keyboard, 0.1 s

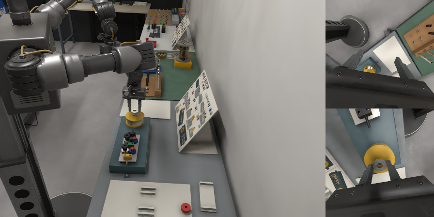R -116 717 1088, 0 100 0, -100 0 9, 39. L -261 568 1312, 0 100 0, 78 0 62, 90. Camera 1705, 2 54 84, 100 -4 0

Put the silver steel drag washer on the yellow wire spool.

R> f3 x3
